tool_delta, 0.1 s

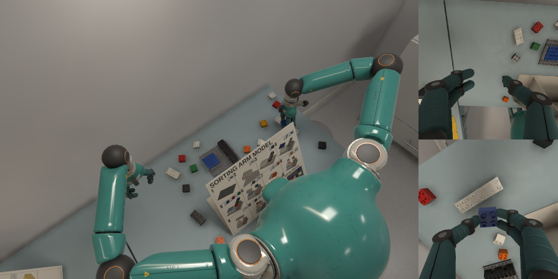R 258 1040 690, 0 100 -1, 24 -1 -97, 25, tips 0 -21 145, 12 21 146, -12 21 146. L -323 870 333, 0 100 0, 81 0 59, 49, tips 0 34 145, 12 -32 146, -12 -32 146. Base. Camera 1932, -8 86 51, 100 9 0

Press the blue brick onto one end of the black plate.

R478464498500500492485t500527488i500478491m500479492 L500500499500500500501t500500500i500500500m500500500 B500500500
